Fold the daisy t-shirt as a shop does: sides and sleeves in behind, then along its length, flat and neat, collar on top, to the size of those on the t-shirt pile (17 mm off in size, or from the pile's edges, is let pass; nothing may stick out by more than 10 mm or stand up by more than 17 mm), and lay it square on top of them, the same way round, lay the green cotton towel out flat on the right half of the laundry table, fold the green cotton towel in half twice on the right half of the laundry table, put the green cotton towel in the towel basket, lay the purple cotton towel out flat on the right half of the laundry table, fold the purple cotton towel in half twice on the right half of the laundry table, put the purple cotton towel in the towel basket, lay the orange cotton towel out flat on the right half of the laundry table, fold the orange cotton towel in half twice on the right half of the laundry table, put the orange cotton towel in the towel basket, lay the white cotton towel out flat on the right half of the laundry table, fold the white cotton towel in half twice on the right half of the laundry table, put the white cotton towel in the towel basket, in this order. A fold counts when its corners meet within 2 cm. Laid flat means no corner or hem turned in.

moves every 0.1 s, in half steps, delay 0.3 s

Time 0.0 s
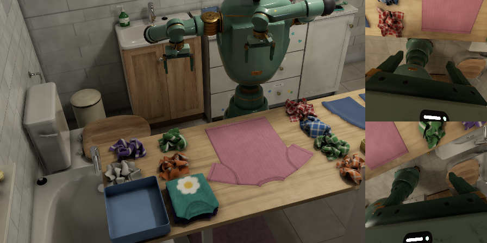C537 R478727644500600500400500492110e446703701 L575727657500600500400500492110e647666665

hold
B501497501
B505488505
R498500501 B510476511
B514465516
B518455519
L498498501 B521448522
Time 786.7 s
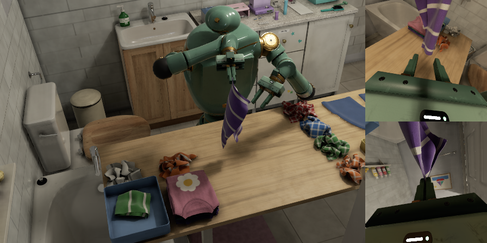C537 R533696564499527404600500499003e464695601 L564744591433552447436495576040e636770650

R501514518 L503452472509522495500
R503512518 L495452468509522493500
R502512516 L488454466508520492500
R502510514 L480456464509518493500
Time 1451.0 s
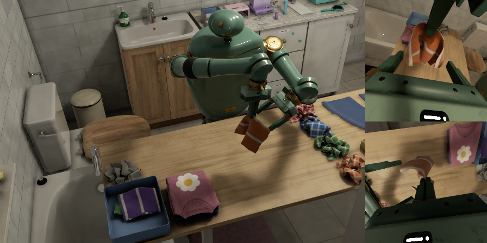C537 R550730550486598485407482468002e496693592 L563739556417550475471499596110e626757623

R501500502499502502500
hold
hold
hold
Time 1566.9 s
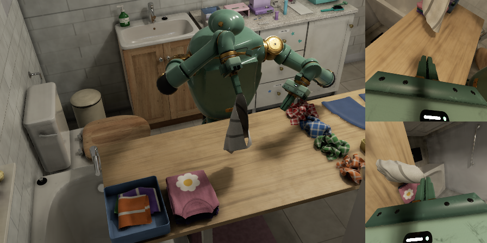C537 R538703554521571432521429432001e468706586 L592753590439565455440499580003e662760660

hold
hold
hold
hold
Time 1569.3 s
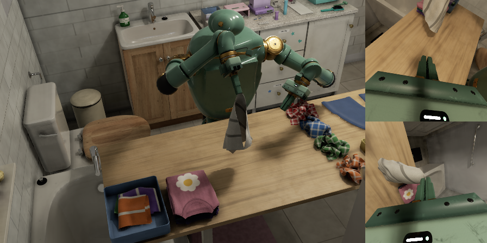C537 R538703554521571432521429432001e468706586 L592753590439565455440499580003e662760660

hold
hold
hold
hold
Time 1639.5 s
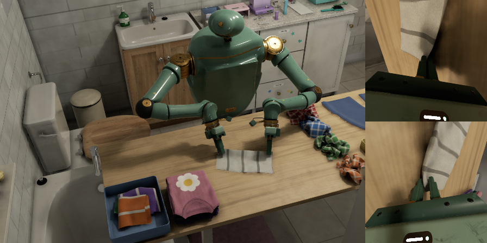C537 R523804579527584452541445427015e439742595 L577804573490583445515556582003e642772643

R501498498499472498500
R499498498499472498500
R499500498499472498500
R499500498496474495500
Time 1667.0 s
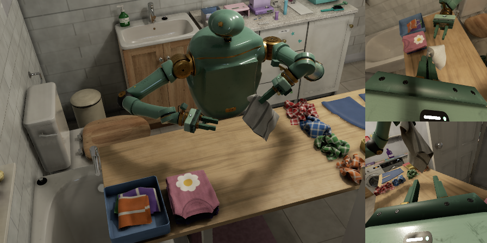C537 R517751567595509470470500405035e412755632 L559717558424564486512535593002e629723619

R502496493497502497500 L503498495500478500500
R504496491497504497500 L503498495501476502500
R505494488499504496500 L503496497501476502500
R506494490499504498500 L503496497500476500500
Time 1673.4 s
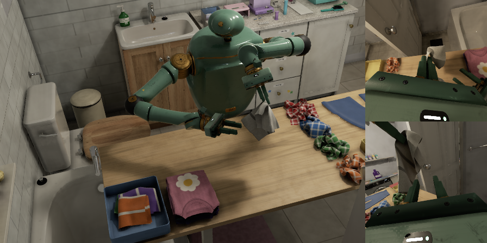C537 R538743548586487450450500414035e426745606 L565713548526564428406534496002e612691623

hold
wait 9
R505496503496504501505
R507494504494506502500
R512494507492508502500
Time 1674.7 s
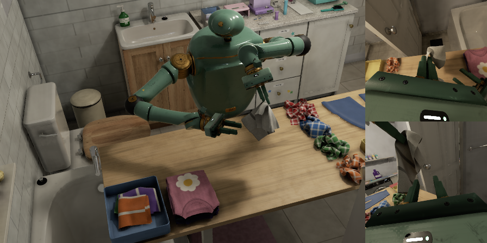C537 R538743548586487450450500414035e426745606 L565713548526564428406534496002e612691623

R516494506490510503500
R518494505491510505500
R518496505491510505500
R516496504491510505500
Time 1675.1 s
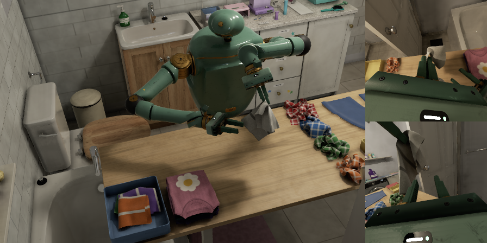C537 R540742549583485447446495416040e427743604 L565713548526564428406534496002e612691623

R514494504490510503500
R516492506490510503500
R518494505491510505500
R518494505491510505500
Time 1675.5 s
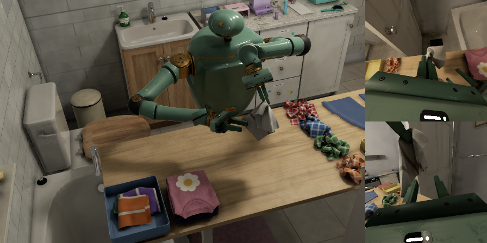C537 R544741550580484442440488421040e430741601 L565713548526564428406534496002e612691623

R516494506490510503500
R512496505492508502500
R507496504494506502500
R505496503
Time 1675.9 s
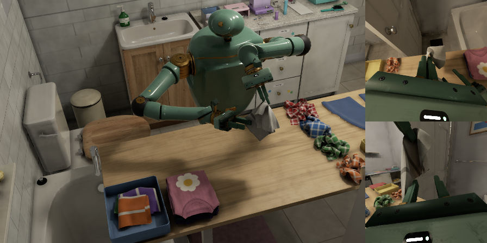C537 R547740551576482437435481427040e435741597 L565713548526564428406534496002e612691623

hold
hold
hold
hold
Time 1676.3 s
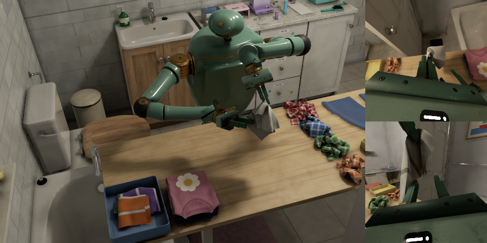C537 R549739551574481435432478430040e437742596 L565713548526564428406534496002e612691623

hold
hold
hold
hold
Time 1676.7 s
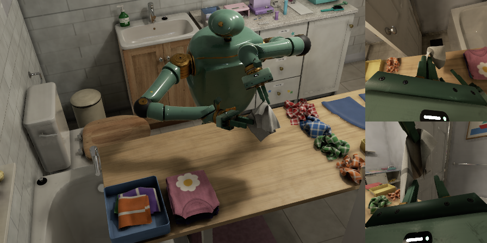C537 R549739551574481435432478430040e437742596 L565713548526564428406534496002e612691623

hold
R497500503
R488504508502496501500 L499500502502506499500
R477508515505490505500 L500500506504512499500
R467512524506486507500 L503504512508520500500
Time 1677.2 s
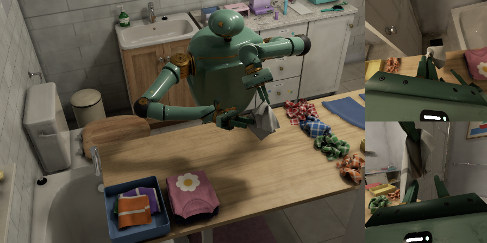C537 R549739551574481435432478430040e437742596 L565713548526564428406534496002e612691623

R464516529508482508500 L507510519512526499500
R469518531510480507500 L509516525514528498500
R476516532510480507500 L509518526514528498500
R484514525508482506500 L508516523513528496500
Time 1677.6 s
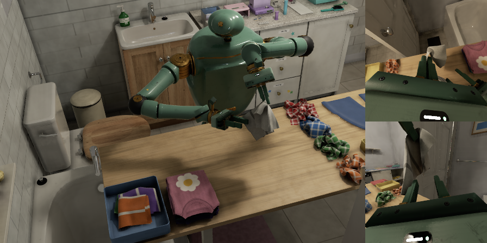C537 R544742555579486440439478424040e431740600 L565714549518567428406534508002e615693623

R492510517506484507500 L507512517513528496500
R495508512505486505500 L506510513514528498500
R497506511505486505500 L505510511512528499500
R497506511505488505500 L505508511512528499500
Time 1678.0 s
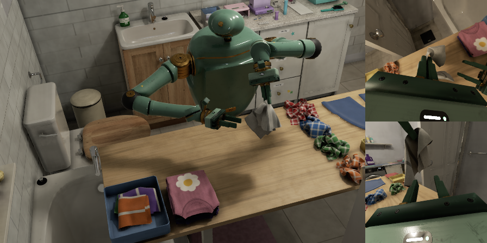C537 R539745560587494451451481415040e423738607 L567718554505574433411535531002e624697624

R497504511505488505500 L505510511514528498500
R499504511505488505500 L505508511514528498500
R499504511507488504500 L503510512512528497500
R498504509507488504500 L504510513512528497500
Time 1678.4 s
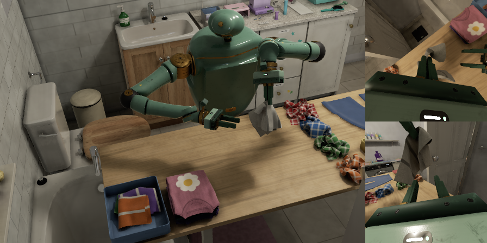C537 R538747563591499459460483410040e421738609 L568720556493580440421532552002e629701624

R498506509505488505500 L504510515514528498500
R501506510505488505500 L504510515514528498500
R501504510505488505500 L504510515512528499500
R501504510505488505500 L505512517512528497500
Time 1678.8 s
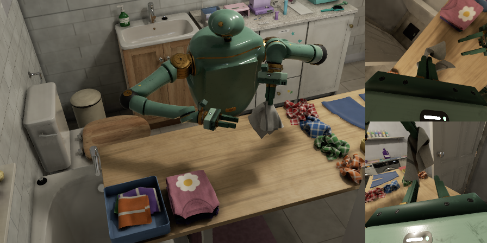C537 R538748565595504468468487406040e420740611 L569722559483585451434528570002e632705624

R499506513505488505500 L507512519513528496500
R499504513505488505500 L507510519514528498500
R501504510505488505500 L507510519514528498500
R503504512505488505500 L507512519513528496500
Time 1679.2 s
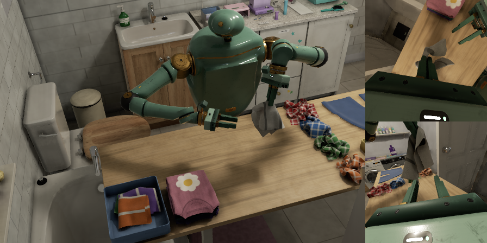C537 R538749566597508476477490403040e420743612 L570725562476590463451521585002e633708624

R503504512505488505500 L505512519512528497500
R503506510505488505500 L506514521512528499500
R503506512505488503500 L506514521514528498500
R503506512505488503500 L505514519513528496500
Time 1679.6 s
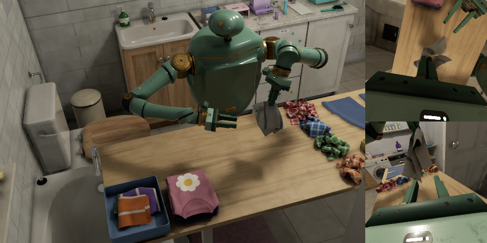C537 R538750569598512486486494401040e421745612 L572728566471593478471513595002e633709623

R501504512505488505500 L505514517512526497500
R503504510505492505500 L504510515510522497500
R504504505503494503500 L506506513508516498500
R501502504
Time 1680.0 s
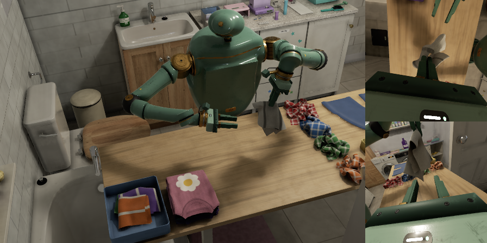C537 R539752571599515495495497400040e422746610 L573731570470595493491505600002e632710623

hold
hold
hold
hold
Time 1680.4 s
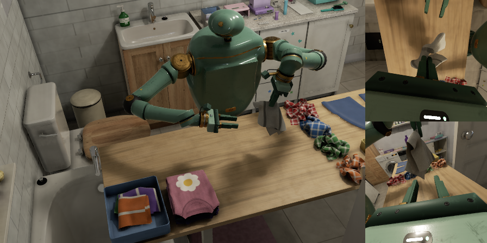C537 R539753572598517499499499400040e423746609 L574732572470596500501500600002e632711622

hold
hold
hold
hold
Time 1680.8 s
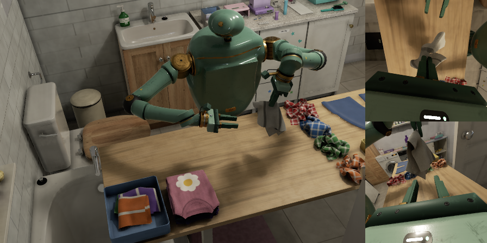C537 R539753572598517499499499400040e423746609 L574732572471596500501500600002e631711622

hold
hold
hold
hold
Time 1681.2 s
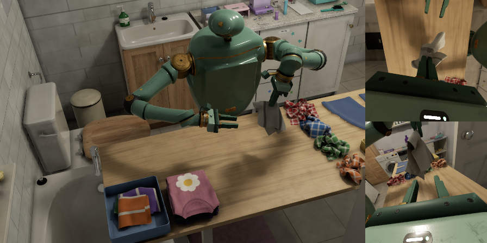C537 R539753572598517499499499400040e423746609 L574732572471596500501500600002e631711622

hold
hold
hold
hold
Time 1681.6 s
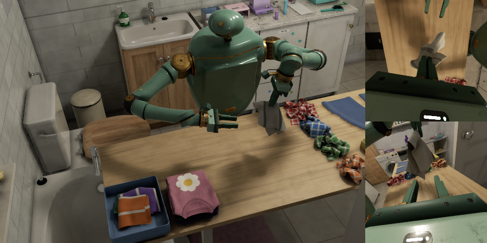C537 R539753572598517499499499400040e423746609 L574732572471596500500500600002e632711622

hold
hold
hold
hold
hold
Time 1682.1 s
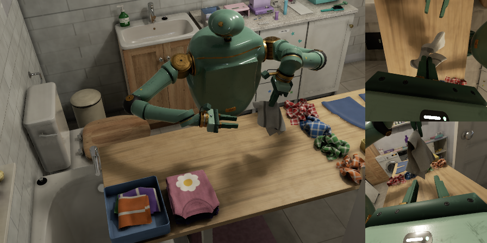C537 R539753572598517499499499400040e423746609 L574732572471596500500500600002e632711622

hold
hold
hold
hold
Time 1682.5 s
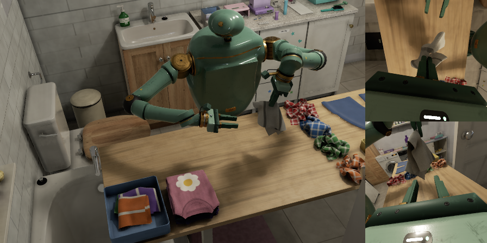C537 R539753572598517499499499400040e423746609 L574732572471596500500500600002e632711622

hold
hold
hold
hold
hold
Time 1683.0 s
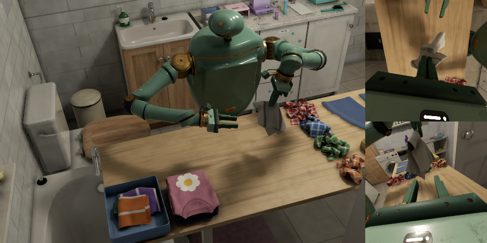C537 R539753572598517499499499400040e423746609 L574732572471596500500500600002e631711622

hold
R501500504504502501495 L501500502500494500500
R502500508507502502500 L501500502500488500500
R503498510507504504500 L501500502500482500500e507506502
R505498511509506504500 L501500502500478500500
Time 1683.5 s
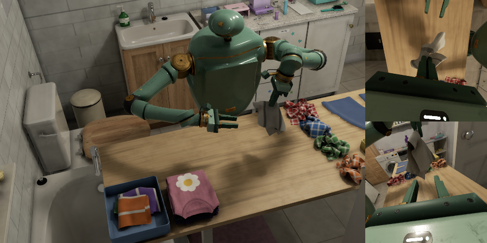C537 R539753572598517499499500400040e423746609 L574732572471596500500500600002e631711622

R507498510511506503500 L499500502500476500500
R507498510512504505500 L500498500500474500500
R506498513512504505500 L500498500500474500500
R506500513510506506500 L500500500501474502500
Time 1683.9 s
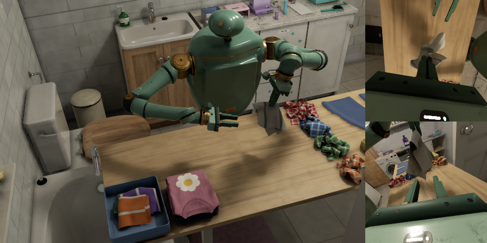C537 R540753574598520497495506400035e422744609 L574732572471596496486500599002e633711623

R508500512510506506500 L501498502501474502500
R508498514512504505500 L501498502500474500500
R506496515512504505500 L501498502500474500500
R504496515512506505500 L501498502500474500500
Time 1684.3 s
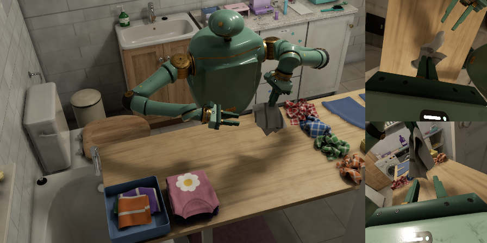C537 R542753576597524495491514401035e422740608 L574733572472595490467500594002e635710624

R506498513512506505500 L501498502500476500500
R508498512510504506500 L501498502500476500500
R508498512510504506500 L501498502500474500500
R506496513512506505500 L499498502500474500500
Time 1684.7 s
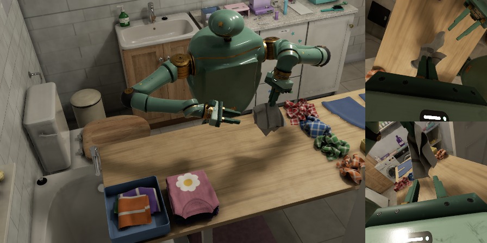C537 R543752579596528493487523404035e422736607 L574732572474595485449500586002e636708626

R506498513512506505500 L498500501500474500500
R505498511512506505500 L498498501500474500500
R505500511512504505500 L501498502500476500500
R505500511510504506500 L501498502500476500500
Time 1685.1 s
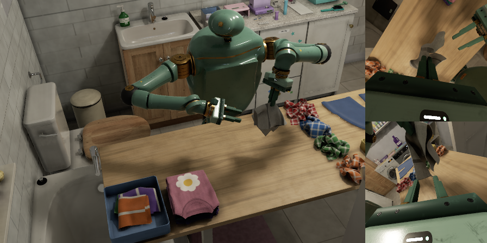C537 R545752581595532492482530406035e423731606 L574732572478595481434500575002e637706627

R505500509507504504500 L501500502500480500500
R504498507505502503500 L499500502500486500500
hold
L501498502500498500500
